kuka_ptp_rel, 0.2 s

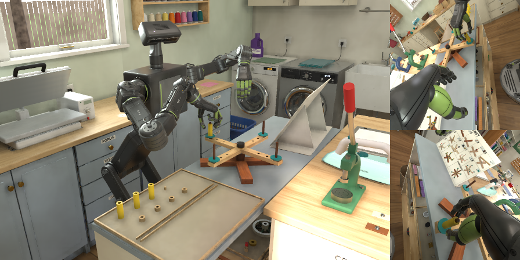R joints 71 31 -61 140 59 -93 52, 330 -17 133, 6 2 -100, 70 71 6, 35, tips 15 22 124, 24 71 125, 6 72 125, -10 42 63, -22 39 58. L joints 102 91 -76 125 121 -78 -24, 317 290 205, -1 0 -100, -46 89 0, 72, tips 15 -3 124, 21 -90 125, 4 -90 126, -12 -91 121, -28 -93 108. Torso joints 403. Base. Camera 1088 -1209 663, -54 76 -36, 82 57 -2

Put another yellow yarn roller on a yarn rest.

R: GRIP(35.2)
R: SET_ring({ring_x -0.2, ring_y -1.0, ring_z 2.5})
R: SET_little({little_x 0.0, little_y -0.7, little_z 2.1})
L: GRIP(71.9)
